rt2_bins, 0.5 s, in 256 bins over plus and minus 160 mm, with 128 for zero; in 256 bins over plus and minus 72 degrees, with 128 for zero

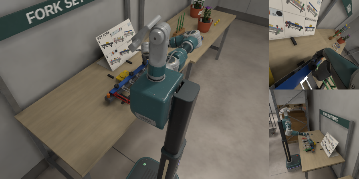R 401 -544 105, 0 0 -100, 41 -91 0, 22, tips 4 28 123, 25 65 125, 5 65 125, -10 43 56, -22 41 51. Base. Camera -218 601 1074, 38 -61 -70, -85 -53 0

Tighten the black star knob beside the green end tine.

0 128 128 128 128 128 128 150 131 118 129 127 138 128 128 137 128 128 127 131 128 127 130 128 128 128
